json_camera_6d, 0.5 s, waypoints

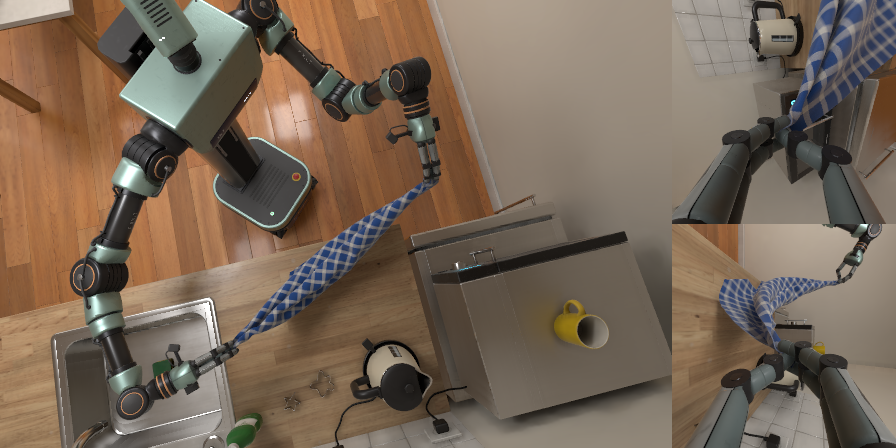R -274 324 940, 84 -40 37, 27 -30 -92, 0, tips 0 3 143, 12 1 146, -12 6 147. L 232 -119 886, 29 89 36, 1 -38 93, 0, tips 0 -1 142, 12 -1 147, -12 -2 147. Camera 1225, 0 -17 -99
{"right": {"position": [-0.274, 0.324, 0.940], "rotation": [-0.480, -0.866, 0.142, 0.265, -0.298, -0.917], "gripper": 0.000, "thumb": [0.000, 0.003, 0.143], "index": [0.012, 0.001, 0.146], "middle": [-0.012, 0.006, 0.147]}, "left": {"position": [0.232, -0.119, 0.886], "rotation": [-0.956, 0.268, 0.118, 0.009, -0.376, 0.927], "gripper": 0.000, "thumb": [0.000, -0.001, 0.142], "index": [0.012, -0.001, 0.147], "middle": [-0.012, -0.002, 0.147]}}

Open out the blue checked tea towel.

{"right": {"position": [-0.276, 0.376, 0.992], "rotation": [-0.309, -0.929, 0.203, 0.328, -0.304, -0.895], "gripper": 0.000, "thumb": [0.000, 0.030, 0.122], "index": [0.012, -0.024, 0.130], "middle": [-0.012, -0.023, 0.130]}, "left": {"position": [0.245, -0.048, 0.888], "rotation": [-0.960, 0.254, 0.117, 0.021, -0.353, 0.935], "gripper": 0.000, "thumb": [0.000, -0.025, 0.124], "index": [0.012, 0.026, 0.130], "middle": [-0.012, 0.025, 0.130]}}
